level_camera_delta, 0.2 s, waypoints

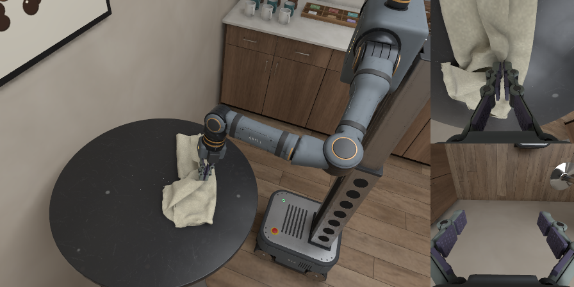R 370 490 1387, 0 100 0, -38 0 -93, 106. L 6 795 609, -15 98 -9, 98 17 14, 3. Camera 1908, 4 73 69, 100 -5 0

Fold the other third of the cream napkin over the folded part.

R500500500500500500500 L507497501501500497521
